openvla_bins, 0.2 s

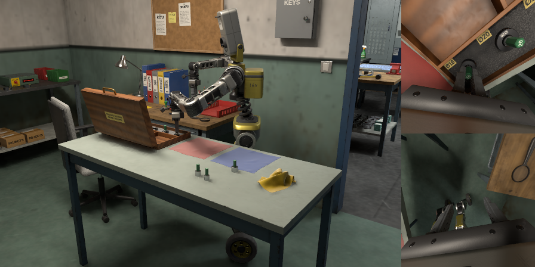R -46 -277 2547, 1 95 30, 24 -29 93, 68. L -143 -21 2137, 1 95 30, 1 -30 95, 13. Base. Camera 680, -1 -95 -30

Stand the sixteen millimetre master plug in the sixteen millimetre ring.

128 128 128 128 128 128 158 128 128 128 128 128 128 76 128 128 128
